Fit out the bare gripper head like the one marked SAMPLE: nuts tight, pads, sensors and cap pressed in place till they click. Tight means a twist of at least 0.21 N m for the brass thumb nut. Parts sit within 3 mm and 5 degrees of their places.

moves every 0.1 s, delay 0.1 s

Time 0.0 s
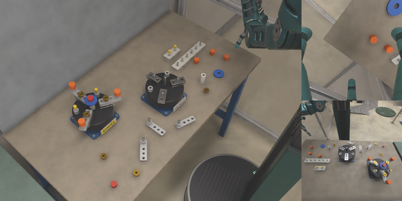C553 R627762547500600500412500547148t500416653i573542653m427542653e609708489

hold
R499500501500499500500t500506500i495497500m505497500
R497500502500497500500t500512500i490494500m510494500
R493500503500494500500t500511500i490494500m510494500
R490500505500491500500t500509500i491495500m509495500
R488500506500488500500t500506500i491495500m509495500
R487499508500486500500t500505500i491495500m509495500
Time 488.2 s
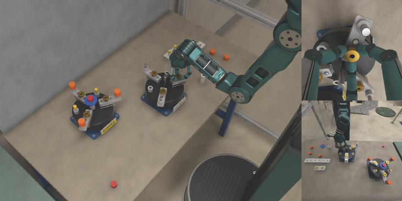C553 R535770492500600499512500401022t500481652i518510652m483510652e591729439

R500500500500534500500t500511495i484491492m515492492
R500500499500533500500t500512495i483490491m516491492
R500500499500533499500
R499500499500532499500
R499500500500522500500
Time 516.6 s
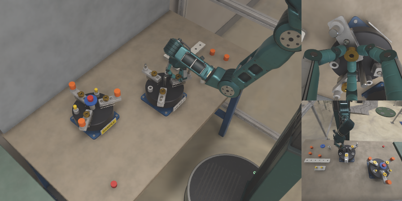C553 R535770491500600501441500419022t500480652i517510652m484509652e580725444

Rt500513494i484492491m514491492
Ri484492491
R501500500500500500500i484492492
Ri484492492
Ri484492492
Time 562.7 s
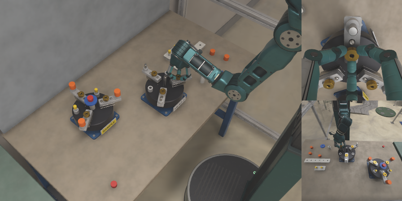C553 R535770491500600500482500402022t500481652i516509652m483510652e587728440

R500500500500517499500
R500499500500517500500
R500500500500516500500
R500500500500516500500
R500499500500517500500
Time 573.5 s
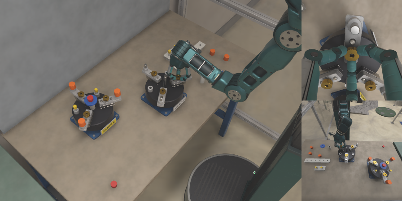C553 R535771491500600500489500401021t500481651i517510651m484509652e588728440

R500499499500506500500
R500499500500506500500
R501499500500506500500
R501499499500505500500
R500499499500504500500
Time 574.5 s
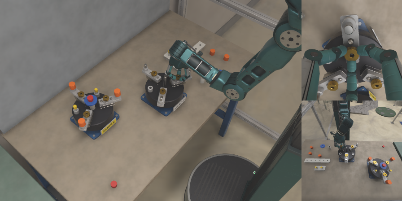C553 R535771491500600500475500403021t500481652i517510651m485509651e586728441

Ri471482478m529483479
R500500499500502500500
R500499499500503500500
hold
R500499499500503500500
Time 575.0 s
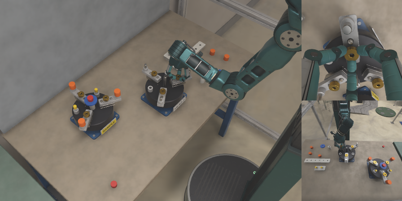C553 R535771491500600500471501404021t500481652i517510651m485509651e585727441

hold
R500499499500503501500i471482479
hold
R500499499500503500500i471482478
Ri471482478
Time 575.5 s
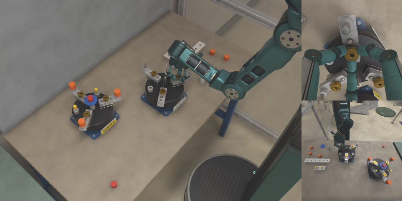C553 R535771491500600501468500405021t500481652i517510651m485509651e585727441

R500499499500503500500i471482478
Ri471481478
R500499499500503500500i471481478m528483479
R500499499500503500500i471481478
R500499499500503500500i471481478
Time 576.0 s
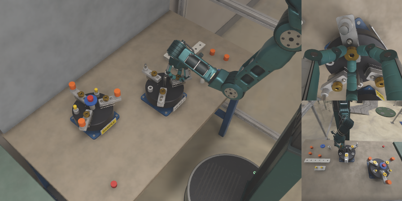C553 R535771491500600501464501407021t500481652i517510651m485509651e584727441

R500499499500503500500i471481478
Ri471481478
R500499499500503500500i471481478
R500500499500500500500i471481478
Ri471481478
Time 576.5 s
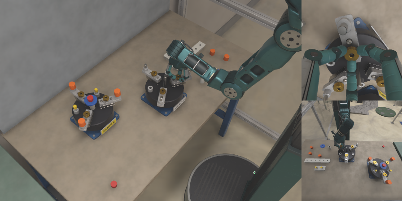C553 R535771491501600501461501408021t500481652i517510651m485509651e583727442

Ri471481478
Ri471481479
Ri471481479
Ri471481479
R500499499500502500500i471481479
R500499499500504500500i471481479
R500499499500506500500i471481479
R500499499500506500500i471481479
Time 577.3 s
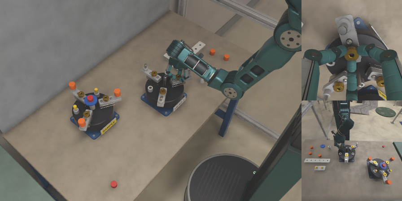C553 R535771491501600501461501408021t500481652i517510651m485509651e583727442

R500500499500505500500i471481479
Ri471480479m528483480
Ri471480478
Ri472480479
Ri472480479
Ri472480478
R500499499500502500500i472480478
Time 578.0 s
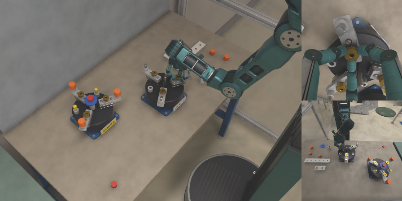C553 R535771491501600501456501410021t500481652i517510651m485509651e582726442

R500499500500503500500i472480478
R500499500500504500500i472480479
Ri472480478
Ri472480478
Ri472480478
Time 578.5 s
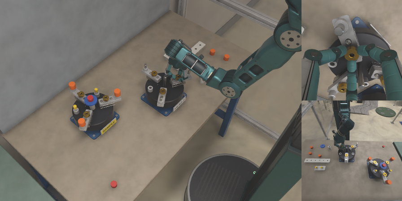C553 R535771491501600501453501412021t500481652i517510651m485509651e582726442

Ri472480478
Rt501525486i472480478
Rt501525486i472480478
Rt501525486i472479478
R500498499t501525486i472479478
Rt501525486i472479478
Rt501525486i472479478
Rt501525486i472479478
Rt501525486i472479478m528484480
Rt501525486i472479478
R500498500500502500500t501525486i472479478
R500498500500503500500t501525486i472479478
R500498499500504500500t501525486i472479478
Rt501525486i472479478
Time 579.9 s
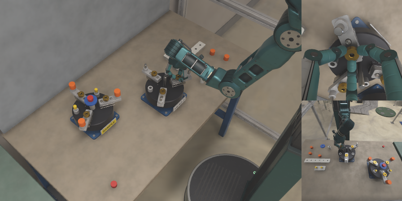C553 R535770491501600501452501412021t500481652i517510651m485509651e582726443

Rt501525486i472479478
R500498499500502501500t501525486i472479478m527484481
Rt501525486i472479478
Rt501525486i472479478
Rt501518491i479484486m520488488
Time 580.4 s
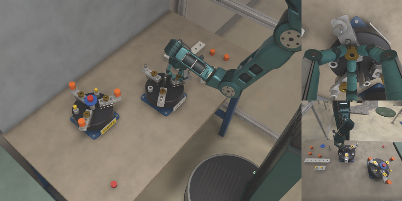C553 R535770491500600501450501414021t500481652i517510651m485509651e582726443

Rt500505498i493495497m506496497
Rt500499500i501500500m499500500
Rt500499500
R501499500t500499499i501501499m499501499
Rt500499499i501501499m498501499
Rt500495500i505503500m493504500
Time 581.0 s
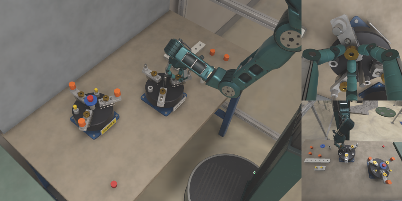C553 R535770491500600501449501414026t500477652i519511652m483510651e581726443

Rt500492500i507504501m491505501
Rm493504501
hold
hold
hold
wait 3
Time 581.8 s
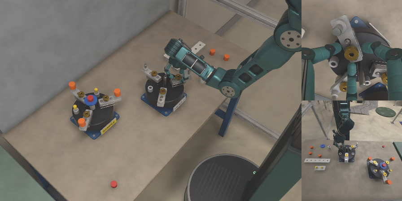C553 R535770491500600501449501414043t500469652i526515652m474515652e581726443

R500501500
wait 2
R500499500
R500496500
R500493500
R500489500500499500500
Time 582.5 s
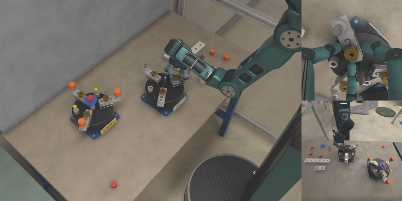C553 R535770491500600501449501414043t500469652i526515652m474515652e581726443

R500485500
R500480501500498500500
R502477505500497500500
R508483516500496499500
R513491528500494499500
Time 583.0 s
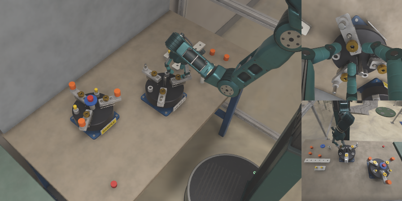C553 R535761492500600501451501413043t500469652i526515652m474515652e580725444

R516497535499493500500
R517500537500493500500
R518501536500494500500
R519502534500494500500
R520503534501494500500
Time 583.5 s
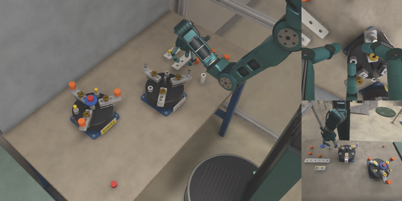C553 R543759509501600500462500408043t500469652i526515652m474515652e582724451

R520503535501494500500
R521503535500494500500
R521503535500494500500
R521504535501494501500
R520504533501494501500
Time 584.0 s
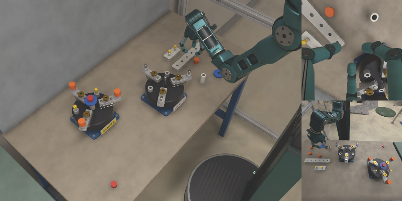C553 R554761528501600499472499404043t500469652i526515652m474515652e585722459

R518504530501495500500
R515502526501496500500
R512502521500497500500
R508502516500497500500
R506502511
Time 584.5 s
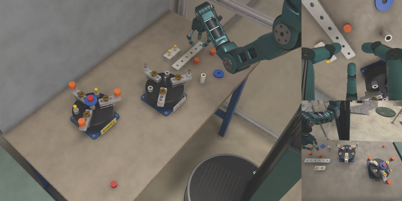C553 R563762543500600499481499402043t500469652i526515652m474515652e588719468

R504501507501499500500
hold
hold
R500500500
R500500500
hold
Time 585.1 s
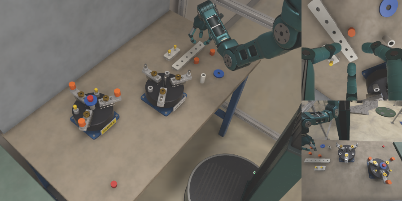C553 R565763546500600500483500402043t500469652i526515652m474515652e588718470

R500504500e500504500
R500511500e500512500
R500519500e500519500
R500525500e500522499
R500526500e500522499
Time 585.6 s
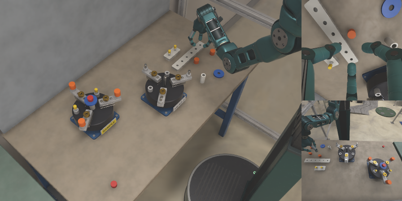C553 R565769546500600500483500402043t500469652i526515652m474515652e588722470

R500525500e500522499
R500522500e500522500
R500521499e500522500
R500520500e500521500
R500520500e500521500
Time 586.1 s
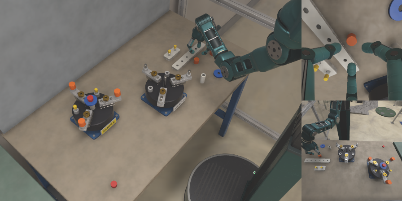C553 R565782546500600500483500402043t500469652i526515652m474515652e588734470

R500517500e500521501
R500510500e500515501
hold
hold
hold
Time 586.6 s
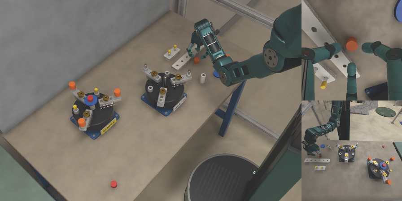C553 R565787546500600500483500402043t500469652i526515652m474515652e588742470

hold
hold
R499504500
R499509500
R499514499
R499517499
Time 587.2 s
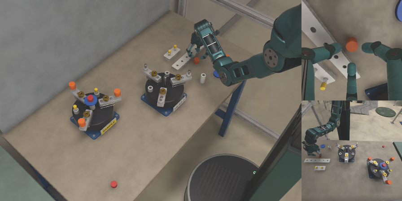C553 R564789546500600500483500402043t500469652i526515652m474515652e588742470

R500518499
R500518499
R500515500
R500511500
R500505500
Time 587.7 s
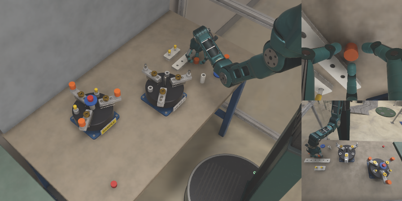C553 R564798546500600500483500402043t500469652i526515652m474515652e589743469

hold
R500500500
hold
Rt500501500i498499500m502499500
Rt500503500i496498500m504498500
hold
Rt500503500i496498500m504498500
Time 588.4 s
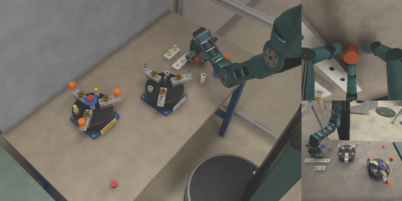C553 R564799546500600500483500402041t500470652i524514652m476514652e589743469

Rt500503500i496498500m504498500
Rt500503500i496498500m504498500
Rt500503501i496498500m504498500
Rt500503501i496498500m504498500
Rt500504500i496498500m504498500
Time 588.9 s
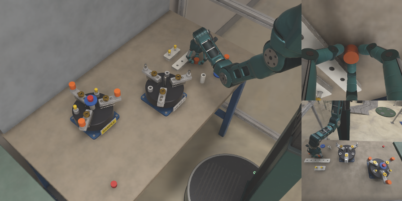C553 R564799546500600500483500402029t500475652i519511652m481511652e589743469

Rt500505500i496497500m504498500
Rt500506497i492496496m507496496
Rt500517492i479488487m521488487
Rt500527484i467481474m532481475
Rt500529482i465480471m534480472
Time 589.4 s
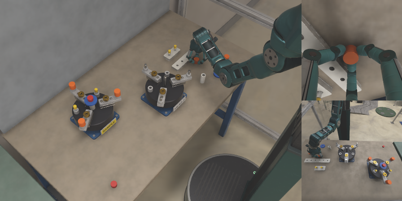C553 R564799546500600500483500402022t500478652i516509652m484509652e589743469

Rt500529483i466481473m533481473
hold
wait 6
R500497500
R500491500e500491500
R500483500e500482500
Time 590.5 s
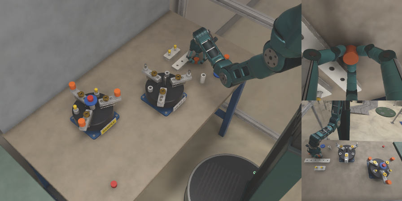C553 R564799546500600500483500402021t500479652i515509651m485509651e589743469

R500477500e500477500
R500476500e500478500
R500479500e500479500
R500487500e500483500
R500495500
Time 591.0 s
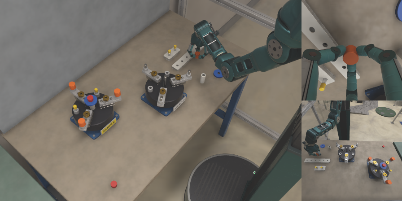C553 R564788546500600500483500402021t500479652i515509651m485509651e589732469

hold
hold
hold
hold
R498496499500499500500
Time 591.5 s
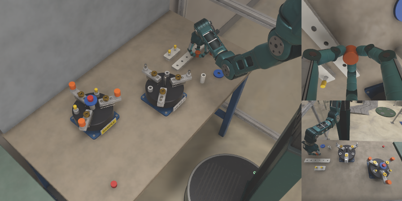C553 R564787546500600500483500402021t500479652i515509651m485509651e589730469

R495493498
R493489496500498500500
R491485495500498500500
R488479493500497500500
R485473491500496500500
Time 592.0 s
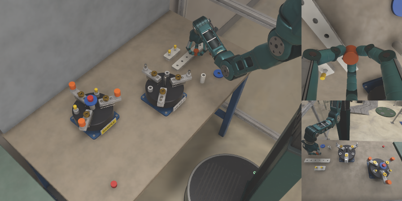C553 R561781544500600500485500401021t500479652i515509651m485509651e588730468

R483466489500495500500
R480462487499495500500
R476462485499495500500
R472465483499494500500
R470470483499494500500
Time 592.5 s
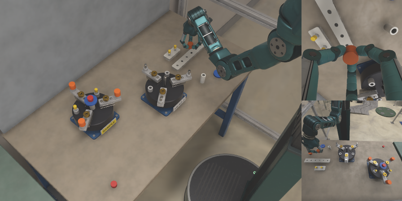C553 R550763537500600500494500400021t500479652i515509651m485509651e583729467

R468474483500494500500
R466480480500494500500
R465485477499494500500
R463491475499495500500
R460496475500495500500
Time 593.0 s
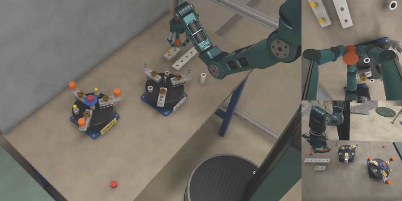C553 R533752527500600500505500400021t500479652i515509651m485509651e574726466

R460497476500495500500
R460497477499495501500
R460497477499495501500
R461499477500495500500
R466499479500495500500
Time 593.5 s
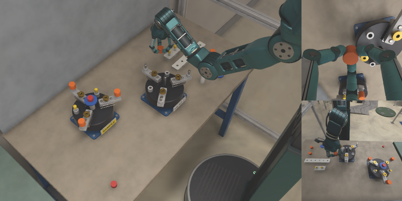C553 R512751514500600499514499401021t500479652i515509651m485509651e563722462

R471499482500496500500
R477499486500497501500
R482500489
R487499492500499501500
R491499495500499500500
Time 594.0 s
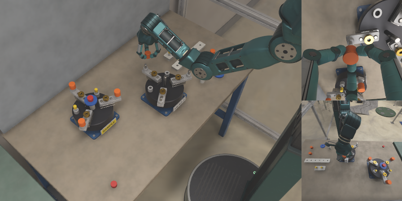C553 R499750506500600500520500402021t500479652i515509651m485509651e555718458

R495500497500499500500
hold
hold
hold
R501503500
R501507500
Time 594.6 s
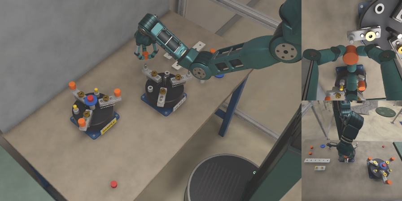C553 R497750505500600500521500402021t500479652i515509651m485509651e554717458

R501511500
R502513500
R502514500
R501513500
R500510500
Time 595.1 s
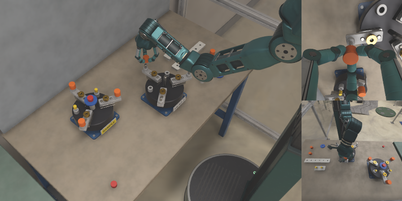C553 R497757505500600500521500402021t500479652i515509651m485509651e556719457

R500508500
R500505500
hold
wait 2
R500500500
R500501499
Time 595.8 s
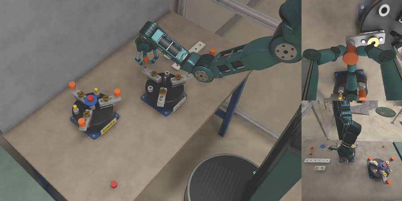C553 R497759505500600500521500402021t500479652i515509651m485509651e556720456

R500503499
R500504500
R500505500
R500504500
R500504500
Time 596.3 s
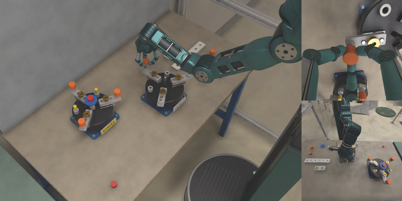C553 R497761505500600500521500402021t500479652i515509651m485509651e557720456

R500505500
R500507500
R499501501500500500500
R499500500i466481473m532481476
hold
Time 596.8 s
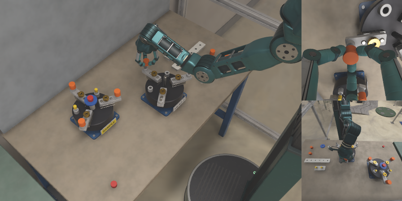C553 R497761505499600500521500402021t500479652i515509651m485509651e557720456

hold
hold
hold
hold
R500502500
R501504500
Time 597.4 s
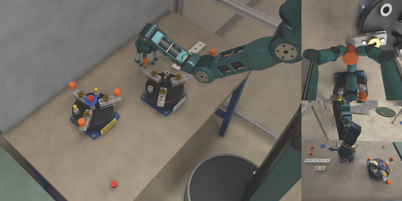C553 R497761505499600500521500402021t500479652i515509651m485509651e557720456

R501505500
R501507500
R501508500
R501510500
R501511500
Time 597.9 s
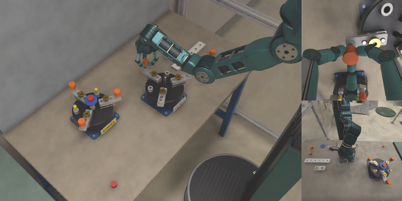C553 R497762505499600500521501402021t500479652i515509651m485509651e557721456

R501507501
R501505500
R501504500
R501505500m533481474
R501506501
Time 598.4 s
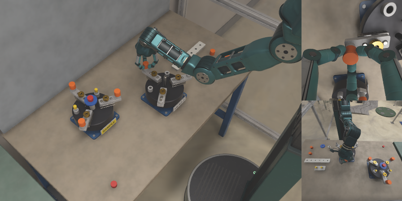C553 R497766504499600500521500402021t500479652i515509651m485509651e558721455

R501506501
R502507501
hold
hold
R502505501
